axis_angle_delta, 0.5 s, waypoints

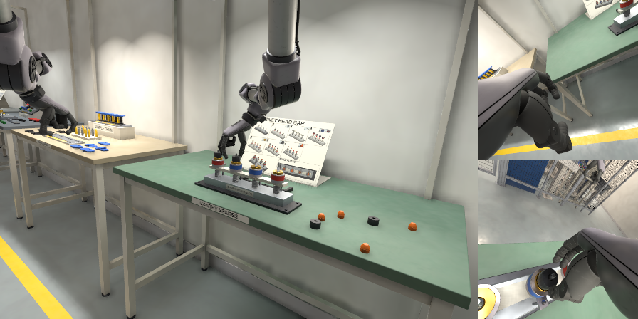R 512 -336 1005, 0 -1 -100, 25 97 -1, 38, tips 8 18 124, 23 71 126, 5 71 125, -11 41 64, -27 38 58. L 628 248 1066, 0 0 -100, -74 68 -1, 26, tips 16 -18 109, 23 -75 110, 5 -43 74, -11 -40 66, -27 -38 59. Base. Camera -463 45 1235, 90 -38 -23, -38 -93 5

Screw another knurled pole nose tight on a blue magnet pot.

right position: -1.2 -1.3 -0.5; rotation: 0.46 0.85 -0.27 0.4; gripper: 3.5; thumb: 0.9 0.4 0.0; index: 0.0 0.0 0.0; middle: 0.0 0.0 0.0; ring: 0.0 0.0 0.0; little: 0.0 0.0 0.0
left position: -0.1 0.0 0.0; rotation: 0.83 0.55 0.10 0.1; gripper: 2.6; thumb: 0.0 0.0 0.0; index: 0.0 0.0 0.0; middle: 0.0 0.0 -0.1; ring: 0.0 0.0 0.0; little: 0.0 0.0 0.0
base: 0.0 0.0 0.0
